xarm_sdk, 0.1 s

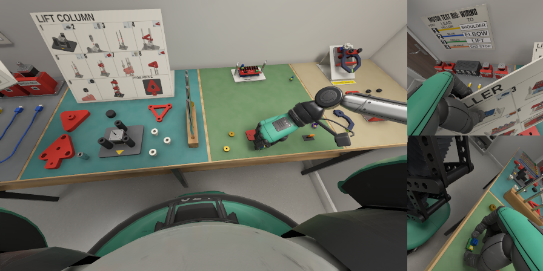R 289 -244 870, 0 0 -100, -17 99 0, 15, tips 15 26 124, 15 67 126, 6 44 74, -10 40 66, -21 39 60. L 344 626 1323, 7 -27 -96, -79 -60 11, 0, tips 15 -35 124, 20 -48 125, 5 -48 123, -13 -48 122, -28 -49 109. Base. Head -6 56. Camera 109 -7 1313, 48 -6 -87, -10 -99 1
right.set_servo_cartesian([289.3, -243.6, 869.8, 179.9, 0.1, -170.4])
right.set_gripper_position(133)
right.move_thumb(14.8, 25.5, 124.2)
right.move_index(15.2, 67.4, 125.7)
right.move_middle(6.3, 43.7, 73.9)
right.move_ring(-10.2, 39.9, 65.8)
right.move_little(-21.5, 38.6, 59.9)
left.set_servo_cartesian([343.8, 625.7, 1322.8, 173.6, -15.0, -51.3])
left.set_gripper_position(0)
left.move_thumb(15.4, -35.4, 124.1)
left.move_index(20.2, -47.9, 124.8)
left.move_middle(4.7, -48.4, 123.5)
left.move_ring(-12.7, -47.9, 122.3)
left.move_little(-27.5, -49.2, 109.3)
base.move(0.0, 0.0, 0.0)
head.move(-5.8, 55.6)

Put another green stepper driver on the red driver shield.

right.set_servo_cartesian([289.1, -243.9, 869.8, 179.9, 0.1, -170.4])
right.set_gripper_position(77)
right.move_thumb(14.8, 29.5, 124.2)
right.move_index(15.2, 61.4, 125.7)
right.move_middle(6.3, 43.7, 74.0)
right.move_ring(-10.3, 40.5, 64.8)
right.move_little(-21.2, 38.6, 60.0)
left.set_servo_cartesian([343.6, 625.4, 1323.8, 173.6, -15.0, -51.3])
left.set_gripper_position(4)
left.move_thumb(18.4, -58.0, 115.3)
left.move_index(19.2, -31.3, 116.6)
left.move_middle(4.8, -44.8, 121.4)
left.move_ring(-12.2, -46.3, 121.9)
left.move_little(-27.5, -49.8, 109.2)
base.move(0.0, -0.1, 0.0)
